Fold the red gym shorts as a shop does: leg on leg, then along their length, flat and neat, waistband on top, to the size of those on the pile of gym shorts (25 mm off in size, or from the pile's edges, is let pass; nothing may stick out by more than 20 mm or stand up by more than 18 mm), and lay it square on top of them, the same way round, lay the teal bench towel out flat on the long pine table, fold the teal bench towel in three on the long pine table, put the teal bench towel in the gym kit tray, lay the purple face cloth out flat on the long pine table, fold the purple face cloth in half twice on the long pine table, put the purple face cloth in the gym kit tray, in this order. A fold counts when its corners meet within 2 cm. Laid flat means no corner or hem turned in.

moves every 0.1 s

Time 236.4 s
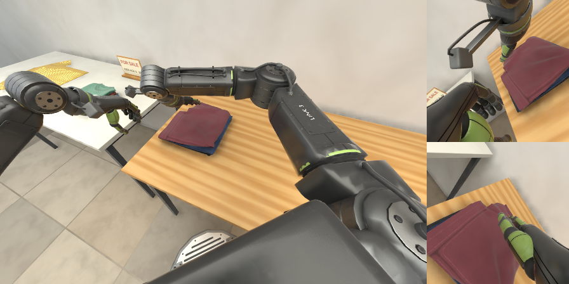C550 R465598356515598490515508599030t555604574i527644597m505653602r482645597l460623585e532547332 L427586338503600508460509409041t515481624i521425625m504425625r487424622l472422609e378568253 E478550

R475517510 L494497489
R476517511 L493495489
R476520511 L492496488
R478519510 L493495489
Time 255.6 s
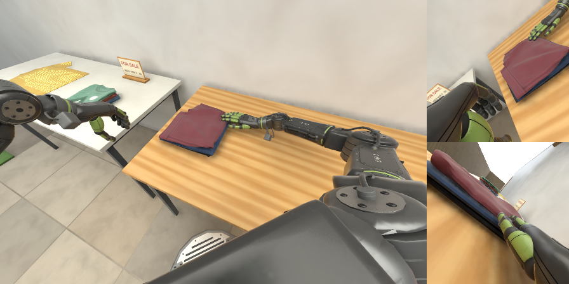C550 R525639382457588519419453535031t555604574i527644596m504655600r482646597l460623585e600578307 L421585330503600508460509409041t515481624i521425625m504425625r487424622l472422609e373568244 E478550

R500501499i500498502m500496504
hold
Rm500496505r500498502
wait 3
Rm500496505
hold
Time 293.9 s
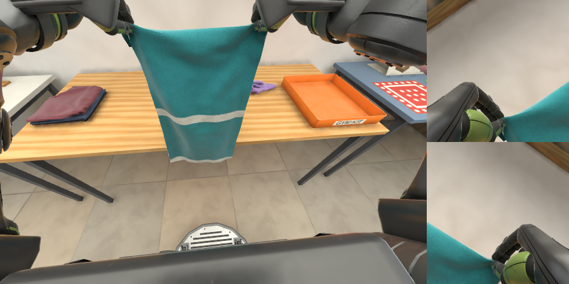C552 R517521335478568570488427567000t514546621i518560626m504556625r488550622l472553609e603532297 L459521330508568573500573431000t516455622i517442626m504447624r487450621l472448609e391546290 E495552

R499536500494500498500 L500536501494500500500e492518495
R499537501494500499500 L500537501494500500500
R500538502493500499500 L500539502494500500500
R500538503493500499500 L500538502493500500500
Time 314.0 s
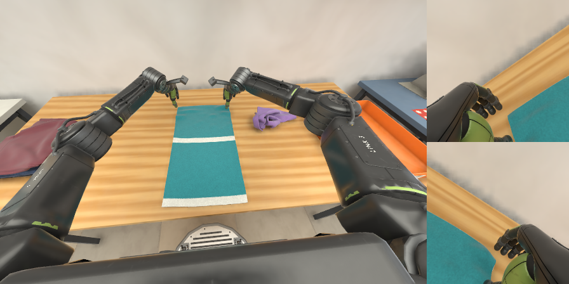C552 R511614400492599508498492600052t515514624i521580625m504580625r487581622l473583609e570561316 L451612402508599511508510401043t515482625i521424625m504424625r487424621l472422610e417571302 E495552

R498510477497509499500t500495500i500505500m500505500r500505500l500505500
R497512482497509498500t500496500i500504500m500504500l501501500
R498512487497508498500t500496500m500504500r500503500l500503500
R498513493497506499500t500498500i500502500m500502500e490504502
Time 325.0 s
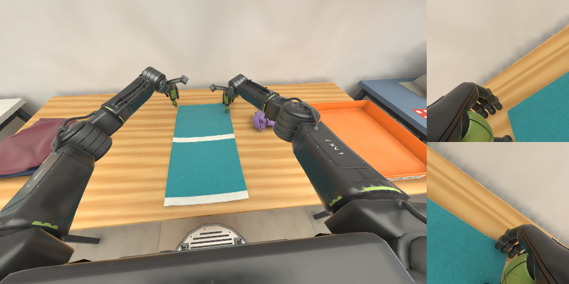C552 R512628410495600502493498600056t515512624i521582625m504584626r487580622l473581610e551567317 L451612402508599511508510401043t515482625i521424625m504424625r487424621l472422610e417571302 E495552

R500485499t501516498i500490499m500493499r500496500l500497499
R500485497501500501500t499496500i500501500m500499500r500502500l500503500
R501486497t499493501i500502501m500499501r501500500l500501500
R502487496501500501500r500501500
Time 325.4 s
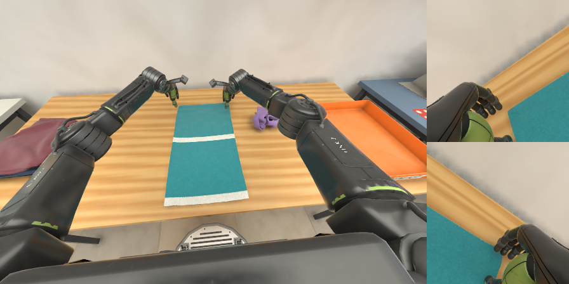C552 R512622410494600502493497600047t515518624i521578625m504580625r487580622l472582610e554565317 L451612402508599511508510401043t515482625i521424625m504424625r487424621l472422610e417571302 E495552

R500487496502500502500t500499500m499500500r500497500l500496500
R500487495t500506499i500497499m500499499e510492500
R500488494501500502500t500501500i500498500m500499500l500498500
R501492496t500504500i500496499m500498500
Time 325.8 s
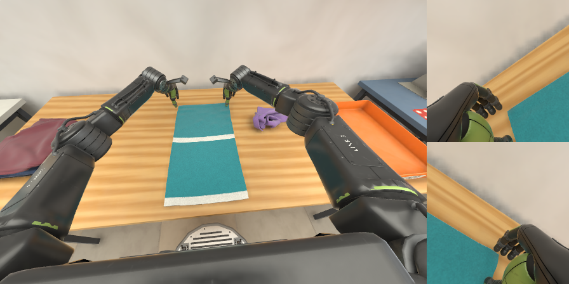C552 R512617409491600505493495600044t515519624i521577625m504578625r487577622l472579609e560562317 L451612402508599511508510401043t515482625i521424625m504424625r487424621l472422610e417571302 E495552

Rt500498500i500499500m500498500
R500498498t500499500
hold
hold
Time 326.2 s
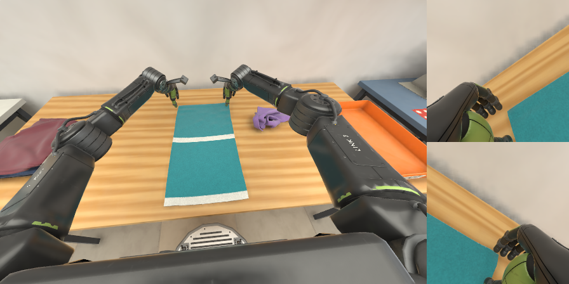C552 R512617409491599504493495600044t515518624i521576625m504577625r487577622l472579609e560562317 L451612402508599511508510401043t515482625i521424625m504424625r487424621l472422610e417571302 E495552

hold
B506500500
B513500500
B515500500
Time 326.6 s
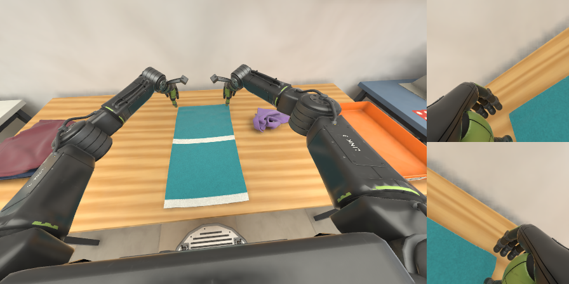C552 R512616409491599505493495600044t515517624i521576625m504577625r487577622l472579609e560562317 L451612403508599511508511401043t515482625i521424625m504424625r487424621l472422610e417571302 E495552

B509500500
hold
hold
hold
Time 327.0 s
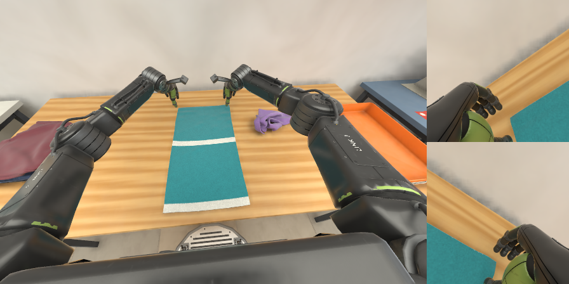C552 R512616408491599505493495600044t515517624i521576625m504577625r487577622l472579609e561562317 L451612402507599511508511401043t515482625i521424625m504424625r487424621l472422610e416571302 E495552

L500499498
hold
hold
hold
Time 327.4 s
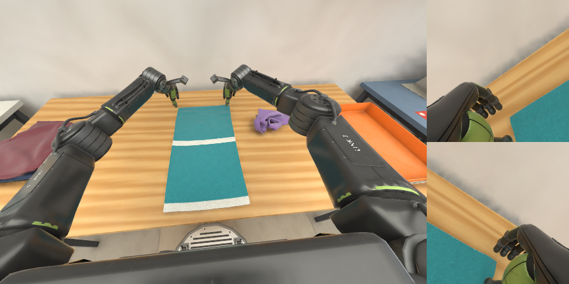C552 R512617409491599504493495600044t515517624i521576625m504577625r487577622l472579609e560562317 L451612402508599511508510401043t515482625i521424625m504424625r487424621l472422610e417571302 E495552

hold
hold
R502503498t500501500r500499500 L503506499499500500500i500501500m500501500
R503508498l500499500 L506514501498500500500t500498500i500501500m501500500r500501500l501501500
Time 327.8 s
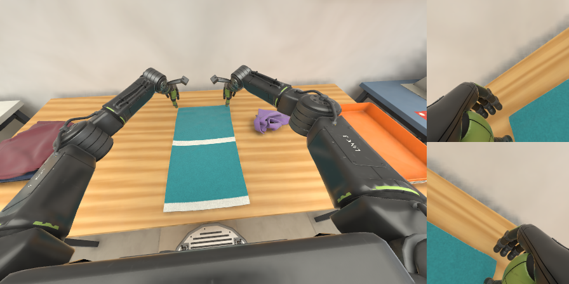C552 R512618409491599504493495600044t515518624i521576625m504577625r487577622l472579609e561562317 L452614402508599510508509401043t515482625i521424625m504424625r487424621l472422610e418571302 E495552

R504512498499500500500t500505500i500497500m500499500 L507520501497500500500t500499500m500501500
R504512499t500502500i500498500m500497500r500498500l500498500 L507520501497500499500t500498500r500502500
R502512498t500504500i500497500m500499500 L506519500497501499500t500499500i500501500m500502500
R501512498t500499500i501500500m500498500 L503517499497501500500
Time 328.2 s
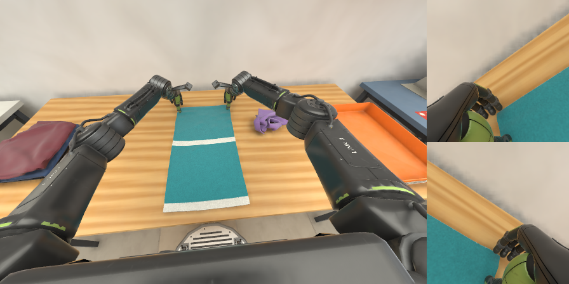C552 R513624408491600503493496600038t515521624i521573625m504575625r487575622l472577609e560565317 L454623403509600505507504400040t515480625i521425625m504425625r487425621l473423610e424573303 E495552

R501511498500500500500i500501500 L501515499i500501500m500501500
R500511498i500501500 L501513499
R500509498 L500510498
R499507498 L500507498
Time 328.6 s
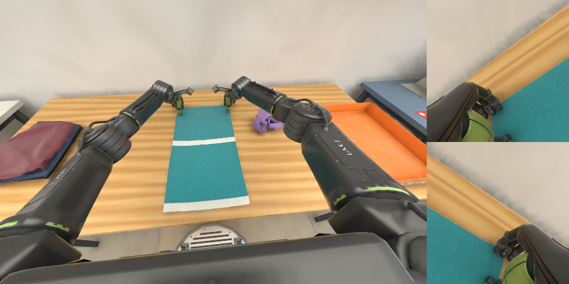C552 R513629408491600503493496600039t515520624i521574625m504574625r487574622l472577609e558568316 L454628403508600504507504400040t515480625i521426625m504426625r487426621l473423610e427575304 E495552

R500503498
hold
hold
L499504498
Lt500501499
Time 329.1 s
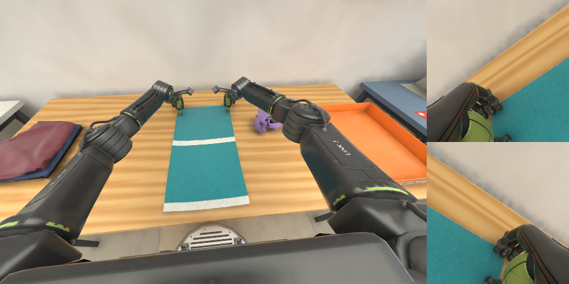C552 R513629409491600503493496600039t515520624i521574625m504574625r487574622l472577609e558568317 L454628404508600504507504400039t515480625i521426625m504426625r487426621l473423610e428575304 E495552

Rr500496500l500496500 Lt500499499r500504500l500504500
Rt501505500i500497500m500499500r500494500l500494500 L499503498t500494499i500503500m500501500r500505500l500506500
R500502497t501512498i500494499m500497499 L500502497t501487498i500506499m500503499
R501502496t502520496i500489498m500495499 L499502496t502478495i500511498m500506499
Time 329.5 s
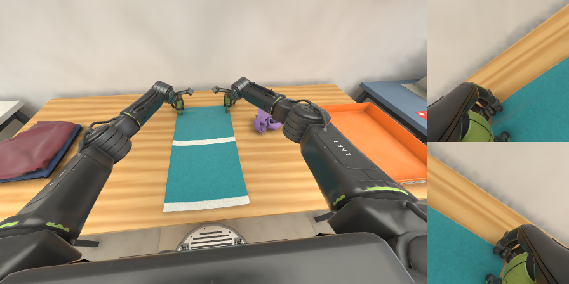C552 R513629408491600503493496600030t515526623i521570625m504572624r488569622l472571609e558568317 L455628403508600504507504400030t515473623i521430625m504427624r487430621l473428610e428575304 E495552

R501502496t502526492i500486496m500492498r500498500l500498500 L499502496t503471491i499515496m500508498r500502500l500502500
R501501496t502520494i500489497m500493499r500497500l500497500 L500501496i499512497m500508499r500503500l500503500
R500501496t501511497i500493499m500494500r500496500l500495500 L500500495t501488496i500508498m500506499r500504500l500504500
R500500496t500502500r500495500l500495500 L500500495t500496499i500506499m500505500r500505500l500505500
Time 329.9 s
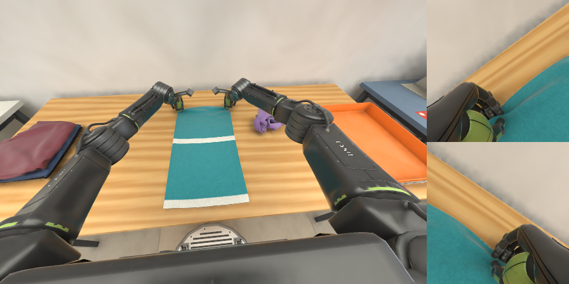C552 R513630407491600503493496600004t517544619i521561623m504564623r488565622l472567610e560568316 L455629402508600505507504400004t517455618i521438623m504434623r487434621l473432610e426576303 E495552

R500500495t500501501m500497501r500495500l500495500 L499500495t500498500i500505499r500504500l500504500
R501500495t500499501i500496500r500496500l500496500 L500500495t499499500i500505499r500504500l500504500
R501500496t500499501i500497500r500497500l500497500 Lm500503500r500503500
R500501496m500498500r500497500l500497500 L500500496t500498500i500505499l500502500
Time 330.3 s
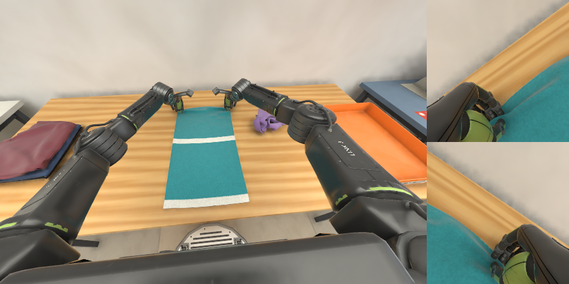C552 R513629406491600504493496600004t516542621i521560624m504562624r488561622l472562610e561568316 L455628401508600505507504400004t517456619i521439624m504436624r487438621l473436610e424577303 E495552

R500501495t500501500i500496499m500498500r500497500 L500500496t500495499i500506499m500504500
Rt500502500m500498500l500498500 L500500495t501490497i500509498m500505499r500501500l500501500
R500501496t500504499i499495499m500497500 Lt501486494i500511496m500507498r500502500l500502500
R501501495499500499500t501510496i499491497m500496499r500499500 L499501496t501485494i499512496
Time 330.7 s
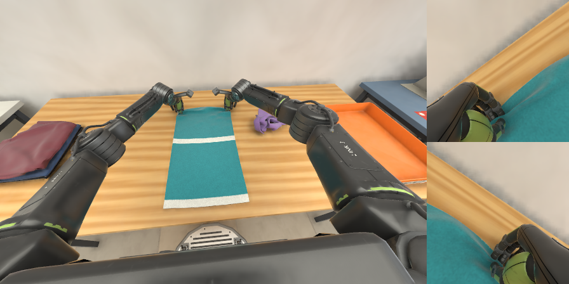C552 R513629405491600504493496600003t516542621i521560624m504560624r488558622l472560610e563568316 L455628400508600504507504400001t517455620i521439624m504439624r487440621l472438610e423577302 E495552

R501501495t502514494i499489496m500495498r500499500l501499500 L499501496t501484492i499514495m501507498r500503500l500503500
R501501496t502516493i500488496m500494498r500498500l501498500 L500500496t501483491
R501501496t503518492i500486495m500494498 L500500496t502482491i500515495m501507498
R501501496t503520490i499485494m501493497 L500501496t502481491i500516495m500507498r500501500
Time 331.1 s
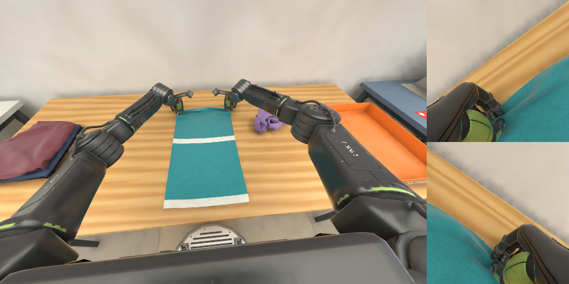C552 R514629405491600503493496600000t516544621i522559624m504560624r488556622l473558610e564568316 L455628399508600504507504400000t517455620i521439625m505439624r487442621l472440610e422578302 E495552

R500501496t503521489i499484494m501492497r500499500l500499500 L500501496t502481490i499516494m500508497r500501500l500501500
Rt503520490r500499500l500499500 Lt502480490i499517494m500509497r500502500l500502500
Rt503519491 L499501497t501481490
Rt502520490m500491497r500499500l500499500
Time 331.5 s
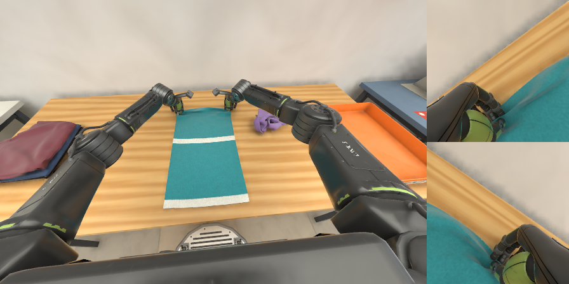C552 R514629404491600503493496600000t516544621i522559625m504560624r488555622l473557610e564568316 L455628399508600505507504400000t517455621i521439625m504440625r487444621l472442610e421578301 E495552

Rt502521489i498484494r500499500l500499500 Lt502479489i499518493r500501500l500501500
Rt503522489 Lm500509497
Ri498483494m500490497r500499500l500499500
Ri499483493
Rt503523488i499482493r500499500l500498500 Lt502478489r500501500l500501500
Rt504524488m501490496r500498500
hold
Li499519493m501509496
Ri501481492l500499500
hold
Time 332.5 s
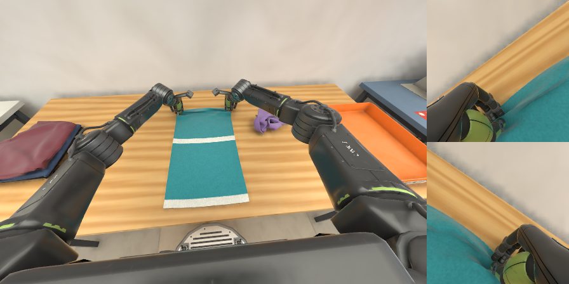C552 R514629404491600503493496600000t515544622i519558625m504559625r488552622l473554610e564568316 L455628399508600505507504400000t517455621i520439625m504441625r487446621l472444610e421578302 E495552

Lt502478488m500510496r500501500
Rm501489496 Ll500501500
R500500497t503524487 L499499498
R500494495501500500500 L499493496501499500500t503477488
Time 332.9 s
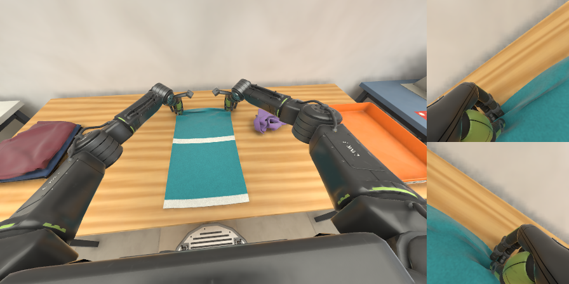C552 R514629404491600503493496600000t516544622i522558625m504558626r488552622l472554610e564568316 L455628398508600504507504400000t516455621i519440625m503441625r487447621l472445610e421578301 E495552

R500488493502500500500t503525487 L499487494502499500500i501520492
R500482492503500500500r500499500e513489499 L500483492503500500500
R500480491503500501500 L500481491503500500500e486495496
R501480490503500501500 L500480490503500500500
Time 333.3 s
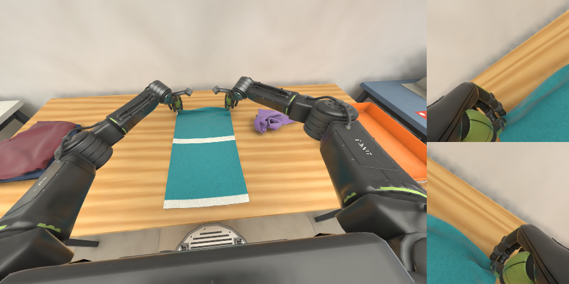C552 R514622401491599508493492599000t517544622i522558625m504558626r488551622l472554610e571564315 L455621395508599509507508401000t519455621i523440626m503442625r487447621l472445610e415577299 E495552

R501481489503500500500 L501481489503500500500m501509496
R500482487503499500500 L501483488504500500500r500501500
R500483485503500500500 L500483486504500501500
R501483483504500500500 L501483483505500501500t500477488l500501500
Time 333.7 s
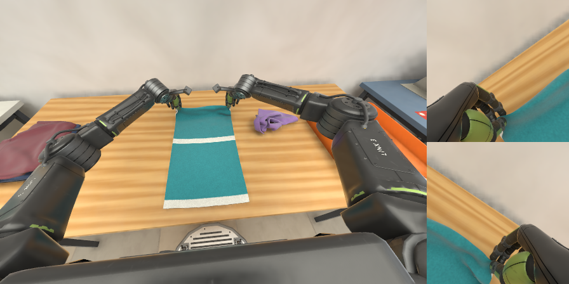C552 R514615396491599513493487599000t517544622i522558625m504558626r488551622l472554610e578561313 L455614390507599515507514401000t519454621i523440626m504445624r487447621l472445610e408577297 E495552

R501484480505500501500 L501484480506500500500
R501485477506500501500 L501485477506500500500
R501486474506500500500 L501485475505500500500
R501488472505500500500l500499500 L501487474505500501500
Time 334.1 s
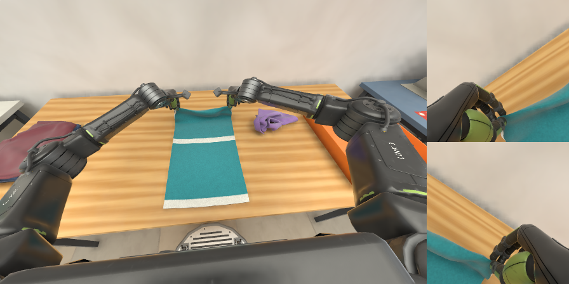C552 R515608386490597522493477597000t517545622i522558625m504558626r488551622l472554610e586560310 L455608381507597523507523403000t519454621i523439626m504445624r487448621l472446610e400578292 E495552

R501490472505499500500i498481492 L501489473506500501500e483501487
R501492472506499500500 L502492473506501500500
R501495471506500500500 L502496472506501500500
R501499471507500500500m500489495e514503491 L502500472507500501500
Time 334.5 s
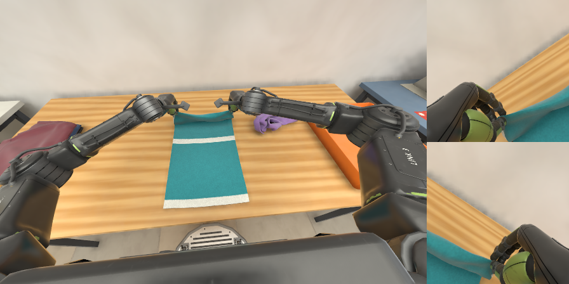C552 R515606375489594531493468595000t516545622i520558626m504558626r488551622l472553610e593562306 L456606370507594533507532406000t519454621i523439626m504445624r487448621l472446610e393580286 E495552

R502503472507500500500 L501502473507500501500t500477488
R502506472507500500500 L501506472507500501500
R501508471507500500500 L501508472507500501500m501506497
R501510472507500500500 L502510473508500500500i496521492
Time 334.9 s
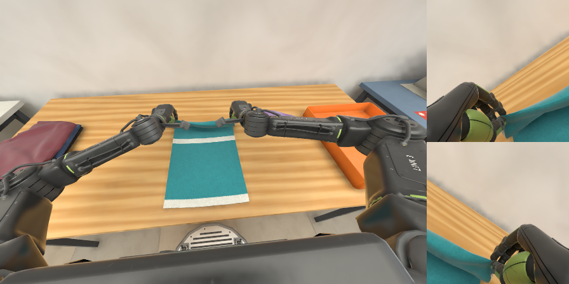C552 R516608363489590541493458590000t516545621i520558626m503557626r488551622l472553609e598565302 L456608359505590543507543410000t519453621i523439626m504445624r487448621l472446610e389585278 E495552

R501511474507500500500 L501510475508500500500e493510484
R501511476507500500500 L502511477507500501500m501507497
R501511478506500501500t503524487 L501511480506500501500i500522491r500501500
R501513480505500501500e502512494 L501512481504500500500
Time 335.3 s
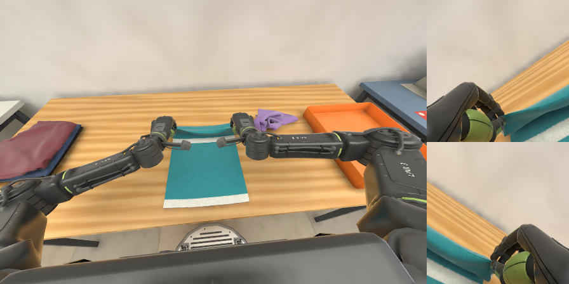C552 R517613354488586550494449586000t516545621i520558626m503557626r488551622l472553609e601572299 L457613350505585552506551414000t519453621i520439626m504445624r487448621l472446610e386590271 E495552

R501514483504500500500e501510496 L501513483504500500500l500501500
R501514485504500500500e500510496 L502514485504500501500
R500515486504499500500 L501515486503500501500
R500515487503500500500r500499500 L501515488503500500500
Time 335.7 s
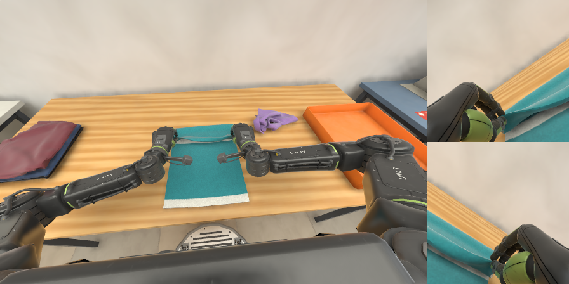C552 R517619348487583555494444583000t516545621i520558626m503557626r488551622l472553609e601576297 L457619344504583556506556417000t519453621i520439626m504445624r487449621l472447610e385594266 E495552

R501516488503500500500 L501515489503500500500
R501514490503500500500 L501514490503500500500
R501511493 L500511492
R500506496501500500500 L500505496501500500500
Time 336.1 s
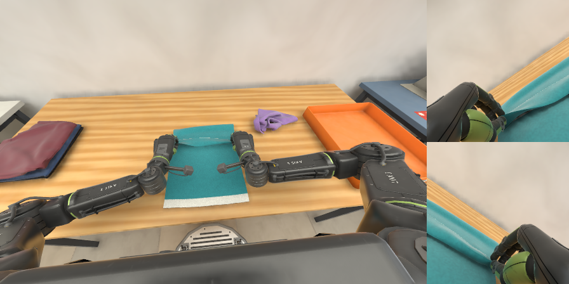C552 R517625345487581557494442581000t516545621i520558626m503557626r488550622l472553609e601581295 L458625341505581559506559419000t519453621i520439626m504445624r487449621l472447610e385597262 E495552

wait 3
L500499499
hold
R500499500 L499499500
hold
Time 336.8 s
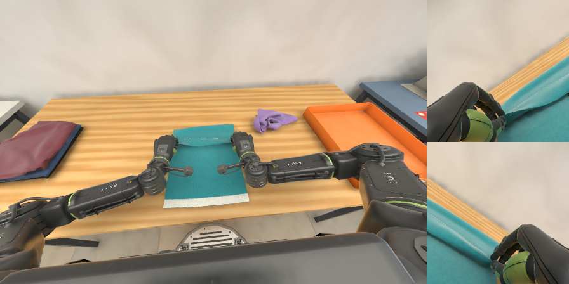C552 R517625345487581558494441581000t516545621i520558626m503557626r488550622l472553609e600582295 L458625341505581559506559419000t519453621i520439626m504445624r487449621l472447610e385598262 E495552

R500499500
hold
hold
L500500501
R500500500 L500500502
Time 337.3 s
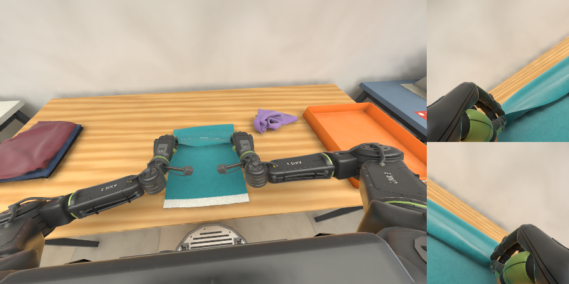C552 R517625345487581558494441581000t516545621i520558626m503557626r488550622l472553609e600582295 L457625341505581559506559419000t519453621i520439626m504445624r487449621l472447610e385597262 E495552

R500501500 L500500503
R500501499 L500501504
R500501499 L500501504
R501501499 L500501504
